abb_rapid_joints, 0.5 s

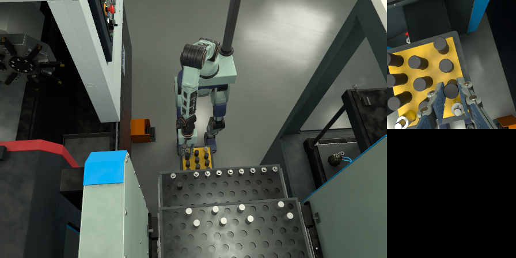R joints 26 42 3 126 -58 -4 37, 447 -151 78, 26 -1 -97, -5 -100 0, 24. Torso joints 454. Base. Camera 1144 -277 1723, -46 10 -88, 13 99 4
MoveAbsJ [25.8,42.4,3.0,125.6,-57.7,-3.9,37.1], vmax, fine, tool0;
g_MoveTo 23.9;
Set_torso [454.0];
Set_base [0.0,0.0,0.0];

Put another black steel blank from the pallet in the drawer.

MoveAbsJ [54.9,34.9,36.7,125.3,-53.2,17.7,27.1], vmax, fine, tool0;
g_MoveTo 14.3;
Set_base [-0.3,0.0,0.0];
